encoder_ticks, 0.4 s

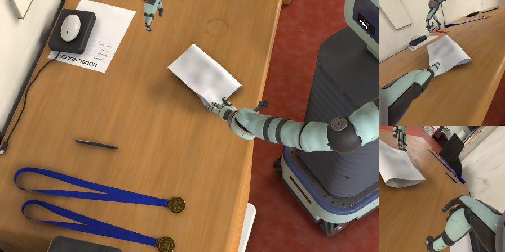R joints 25 71 -14 60 123 -71 -37, 496 -560 831, 0 0 -100, 86 51 0, 41, tips 13 2 101, 13 75 100, 6 37 62. L joints 82 11 -96 56 131 -36 -9, 456 -143 754, -36 -11 -92, -41 91 6, 24, tips 47 -87 63, 22 -118 85, 4 -129 86. Torso joints 229. Camera 953 576 2253, -21 -45 -87, -85 52 -6
2335,2851,1892,2733,3445,1238,1623,41,13,2,101,13,75,100,6,37,62,2983,2167,953,2691,3542,1633,1950,24,47,-87,63,22,-118,85,4,-129,86,229

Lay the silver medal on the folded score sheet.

2229,2897,1944,2719,3432,1344,1688,39,13,5,100,13,73,100,5,37,62,2983,2165,952,2686,3544,1629,1952,23,47,-87,62,23,-120,82,2,-128,87,229
